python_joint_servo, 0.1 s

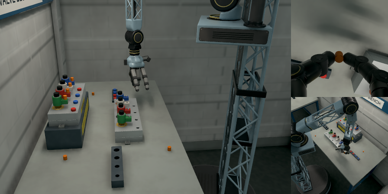R joints 10 57 3 124 -55 1 -79, 524 -45 114, -3 4 -100, -59 81 5, 12, tips 0 -20 175, 30 111 167, 0 16 178, -30 111 168. Torso joints 828. Base. Camera 122 1445 684, 20 -90 -39, -97 -23 1
arm.servo_j([0.170, 1.000, 0.055, 2.167, -0.967, 0.015, -1.370])
arm.gripper.move(0.012)
arm.move_thumb(0.000, -0.020, 0.175)
arm.move_index(0.030, 0.111, 0.167)
arm.move_middle(0.000, 0.016, 0.178)
arm.move_ring(-0.030, 0.111, 0.168)
torso.move(0.828)
base.move(0.000, 0.000, 0.000)

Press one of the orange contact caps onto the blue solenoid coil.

arm.servo_j([0.082, 0.965, 0.101, 2.183, -0.916, 0.048, -1.312])
arm.gripper.move(0.000)
arm.move_thumb(0.000, -0.017, 0.175)
arm.move_index(0.030, 0.111, 0.168)
arm.move_middle(0.000, 0.013, 0.176)
arm.move_ring(-0.030, 0.111, 0.167)
